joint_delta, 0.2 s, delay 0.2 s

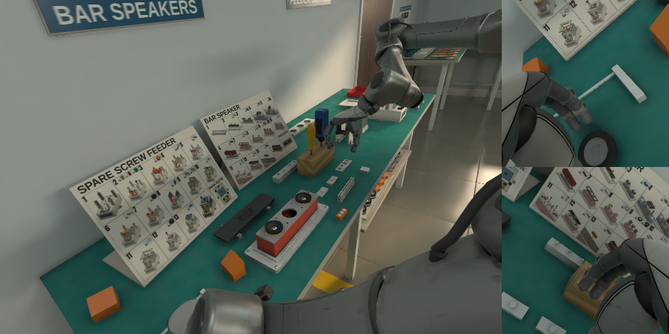R joints 80 48 -99 139 35 -91 125, 517 -85 159, 2 0 -100, 99 -16 1, 59, tips 12 14 134, 25 89 135, 7 88 135, -11 44 71. L joints 58 84 -105 89 49 -3 51, 609 577 33, 2 0 -100, -99 17 -2, 61, tips 12 -12 134, 25 -90 135, 7 -90 135, -11 -44 71. Torso joints 705. Base. Camera 347 744 565, 48 -73 -49, -86 -49 -11

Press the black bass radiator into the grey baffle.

R500500500500500500500501t499500500i500500500m500500500r500500500 L468490531489488497502499t500500500i500500500m500500500r500500501 B500500500
